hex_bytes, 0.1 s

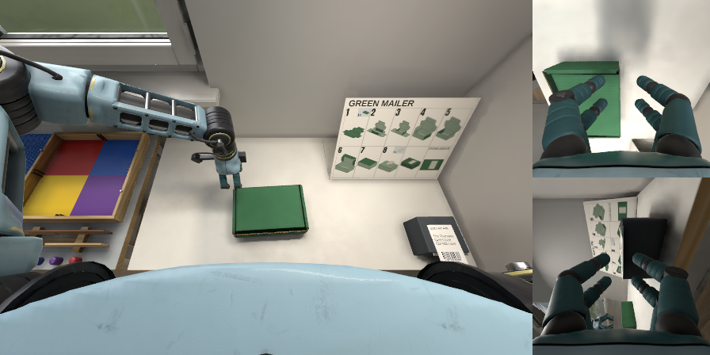R 539 615 20, 0 3 100, 0 100 -3, 29, tips 18 -22 131, 19 23 132, -19 23 131, -19 -23 131. L -103 544 290, 0 100 0, -4 0 100, 41, tips 19 28 131, 19 -29 131, -19 -28 132, -19 29 131. Base. Head 0 62. Camera 1473, 0 88 47, 100 0 0

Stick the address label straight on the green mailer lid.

7F880185A800800800BDB800800800800800800800800800800800800800800800800800800D758007CE8008008308008008308008007D8800800800800800800
